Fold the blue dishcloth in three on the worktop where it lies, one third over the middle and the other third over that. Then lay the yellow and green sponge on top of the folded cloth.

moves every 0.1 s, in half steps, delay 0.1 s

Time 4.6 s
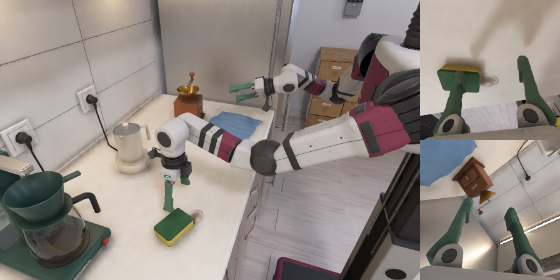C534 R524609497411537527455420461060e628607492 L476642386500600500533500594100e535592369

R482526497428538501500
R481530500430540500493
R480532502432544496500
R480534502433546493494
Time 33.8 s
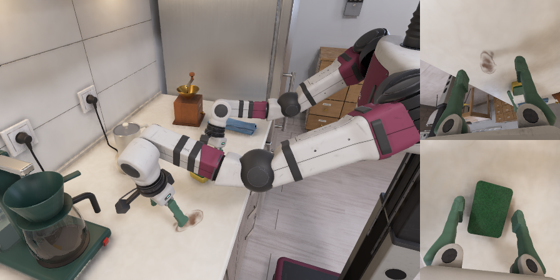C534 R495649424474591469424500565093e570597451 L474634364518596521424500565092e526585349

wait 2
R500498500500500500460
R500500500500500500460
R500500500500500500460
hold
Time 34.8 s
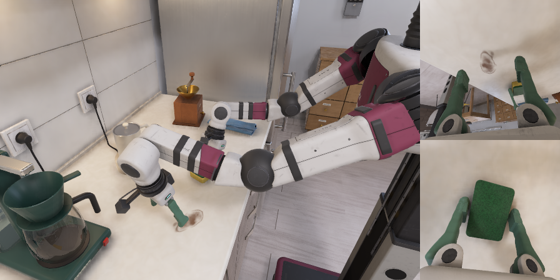C534 R495650424474591469424500565069e569597451 L474634364518596521424500565092e526585349

hold
hold
hold
hold
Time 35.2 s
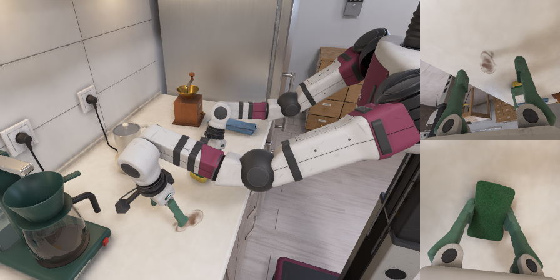C534 R495650424474591469424500565052e569597451 L474634364518596521424500565092e526585349

R501500502
R504490502
R504476502
R503458505
R506450506
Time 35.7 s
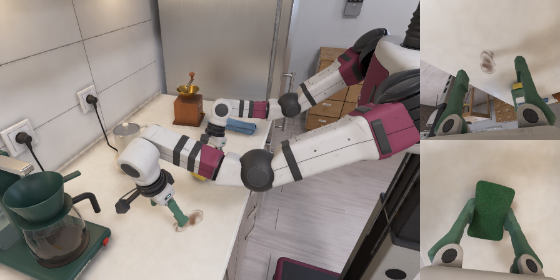C534 R496646425473591469424500565051e570598451 L474634364518596521424500565092e526585349

R505466504
hold
hold
R500500500
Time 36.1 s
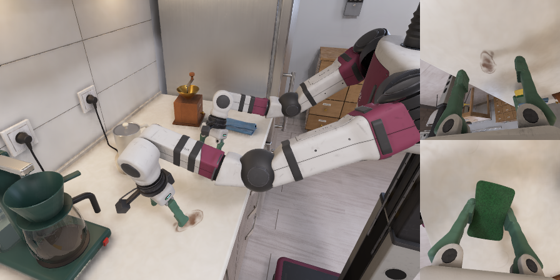C534 R496641426474591469424500565051e570598452 L474634364518596521424500565092e526585349

R501498502
R503496512500504500500
R504494526499512498500
R506488550498524497500
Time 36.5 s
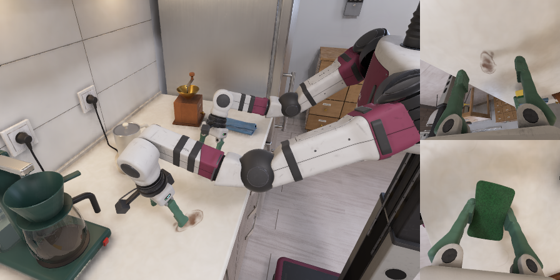C534 R497640428473591470427500568051e571599453 L474634364518596521424500565092e526585349

R511482573500534496500
R519476586500542496500
R526474594500546496500
R532476593500546496500
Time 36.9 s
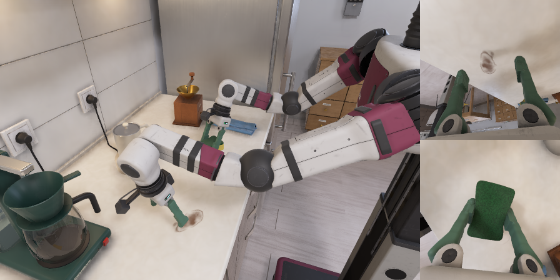C534 R499635444468592477447503585051e574601460 L474634364518596521424500565092e526585349

R535480591501546497500
R536484592502548496500
R539490593502548496500
R540500595502546499500
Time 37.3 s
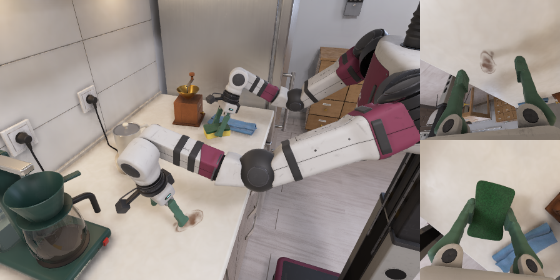C534 R507631465464593490481503598051e582603472 L474634364518596521424500565092e526585349

R540506595502546499500
R540510598503546501500
R537514597504544502500
R537516597504542502500
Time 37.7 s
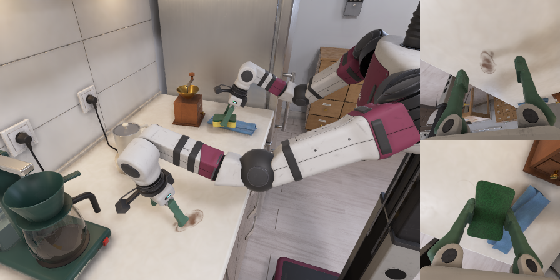C534 R516633486463593504516502599051e591603483 L474634365518596521424500565092e526585349

R539516593504540502500
R536520581505534504500
R529528564505528504500
R517534536504516502500
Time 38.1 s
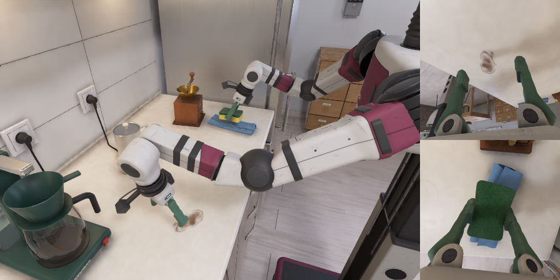C534 R524638507464591518545500589051e603601492 L474634365518596521424500565092e526585349

R505536513
R501532502
R501526497
R501514497500500500500
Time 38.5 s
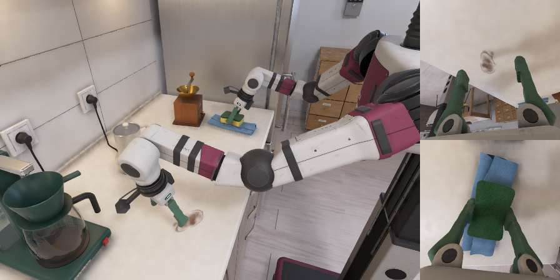C534 R525645509464591519547500588051e604603491 L474634364518596521424500565092e526585349

hold
hold
R500500500500500500538
hold
hold
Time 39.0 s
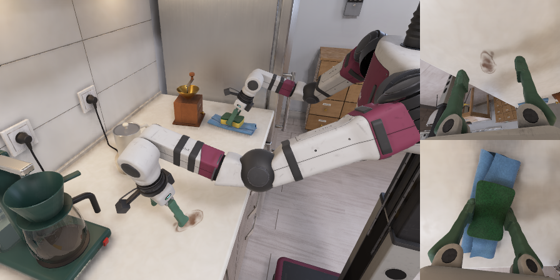C534 R525646508464591519547500588051e604604491 L474634364518596521424500565092e526585349

hold
hold
hold
hold
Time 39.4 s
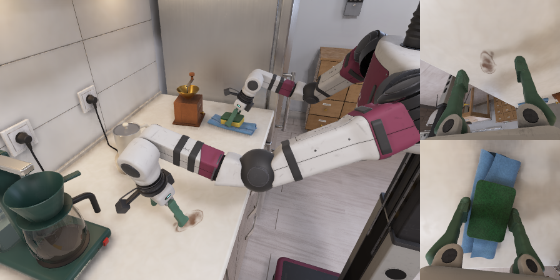C534 R525646508464591519547500588078e604604491 L474634364518596521424500565092e526585349

hold
R500498500500500500465
R502492499
R502484499500500500478
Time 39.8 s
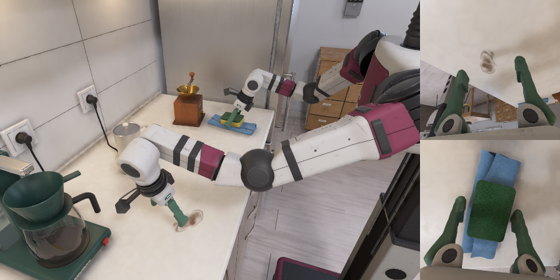C534 R525645508464591519547500588090e604604491 L474634364518596521424500565092e526585349

R503474498
R505464497500500500491
R507458496
R509452495500500500510
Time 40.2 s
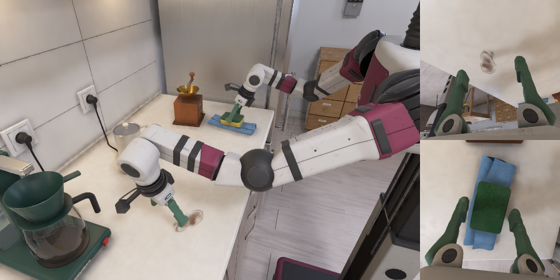C534 R526639508464591519547500588081e605602492 L474634364518596521424500565092e526585349

R510438494
R511424496
R512420493
R512422493
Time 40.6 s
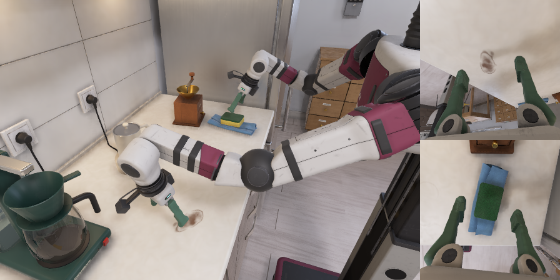C534 R529622506464591520547500588089e604595499 L474634365518596521424500565092e526585349

R510442494
R509466495
R503484498
R501496502
